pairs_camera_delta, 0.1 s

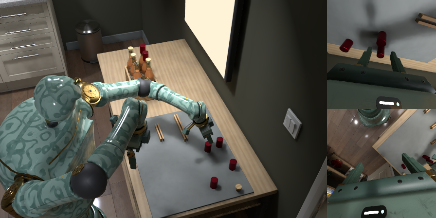R -90 156 1252, 1 72 69, 23 -68 70, 110. L 210 131 1643, 33 60 72, -29 -66 69, 52. Base. Camera 2161, -1 -72 -69

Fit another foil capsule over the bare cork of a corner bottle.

R: position x=+0 y=+0 z=+0 | L: position x=+1 y=+12 z=+9 rotation rx=+0.0 ry=+0.3 rz=-0.1 | base forward=+0 left=+0 turn_left=+0.0
